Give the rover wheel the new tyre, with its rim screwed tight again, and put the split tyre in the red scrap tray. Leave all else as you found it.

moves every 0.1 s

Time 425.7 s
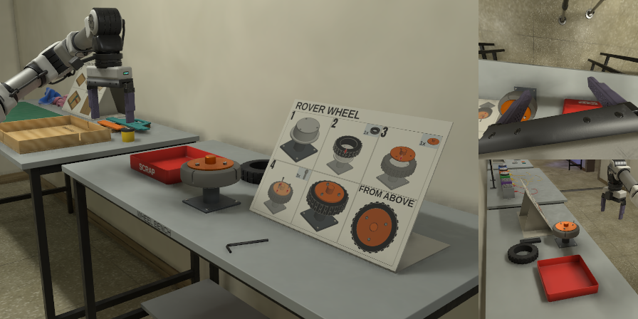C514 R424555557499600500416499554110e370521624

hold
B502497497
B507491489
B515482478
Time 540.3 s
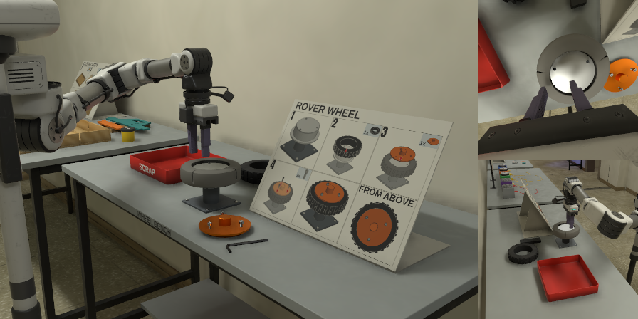C514 R476578561500600500562500421044e412535623

R491508526e474496507
R495513513e483492503
R498514505
R500512501
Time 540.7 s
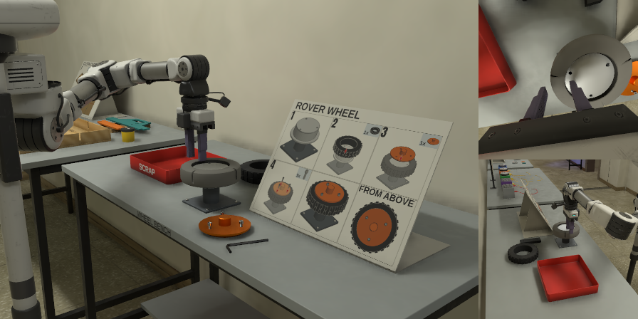C514 R474583568500600500562500421044e404534625

R501508500
R501504499
hold
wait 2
R500500500500500500460
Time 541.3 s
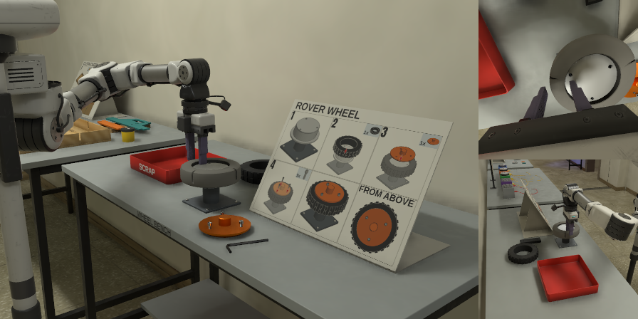C514 R474585568500600500562500421044e405535625

R500500500500500500460
R500500500500500500460
R500500500500500500463
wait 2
R500498500
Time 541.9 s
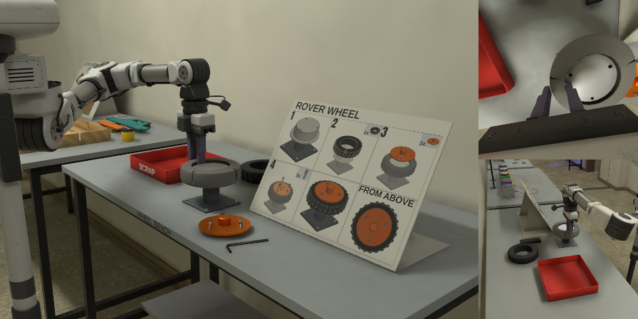C514 R474585568500600500562500421029e405535625

R500495500
R500490500
R500485500
R500478500
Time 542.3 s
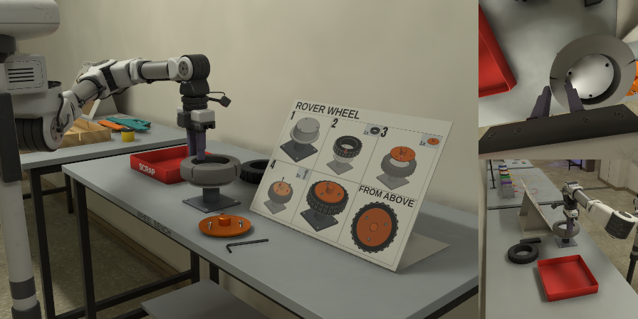C514 R474581568500600500562500421029e405533624

R500472500
R500473500
R500483500
hold
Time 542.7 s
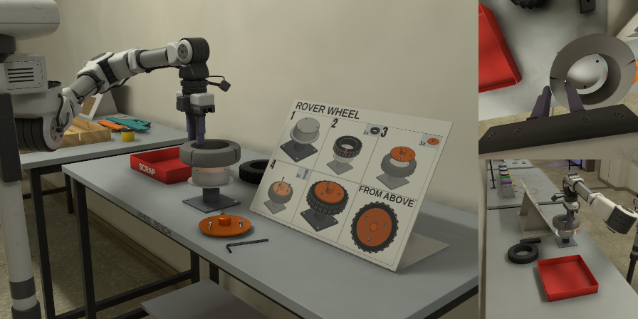C514 R474572568500600500562500421029e404529623

hold
R500500500
R498500504
R493499516
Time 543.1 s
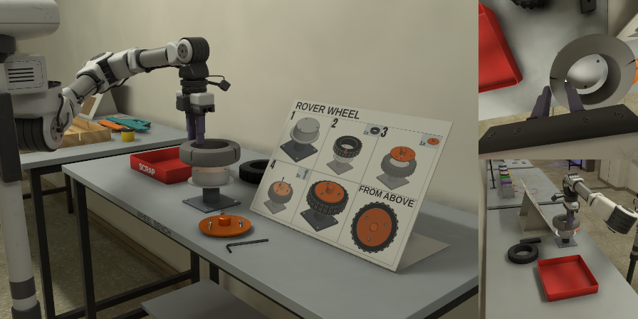C514 R474572570500600500562500421029e404529623

R489499529
R484498540
R482498545e458500505
R481498547e456496502
